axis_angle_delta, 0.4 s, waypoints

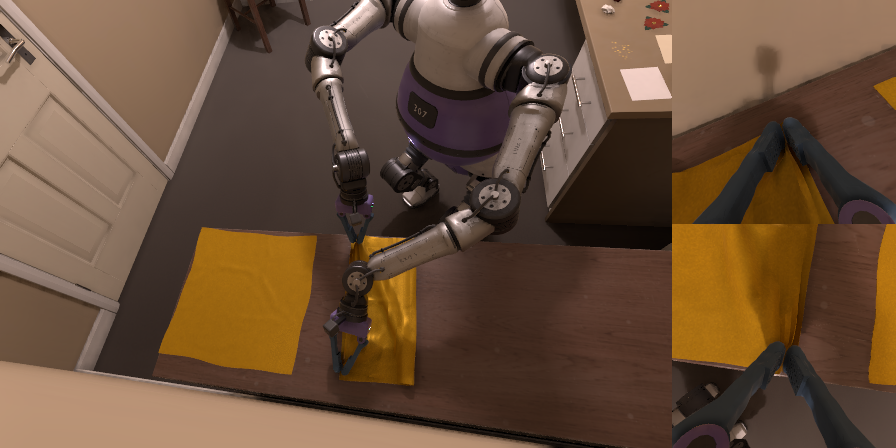R 569 187 838, 31 31 -90, 66 -75 -3, 1. L 794 414 824, 70 49 -53, 57 -82 -1, 1. Camera 754 577 1688, -17 -47 -87, -79 60 -17

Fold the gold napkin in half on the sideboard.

right position: 0.2 -0.4 -1.6; rotation: 0.51 -0.61 -0.61 0.1; gripper: 0.0
left position: 0.0 0.0 0.0; gripper: 0.0
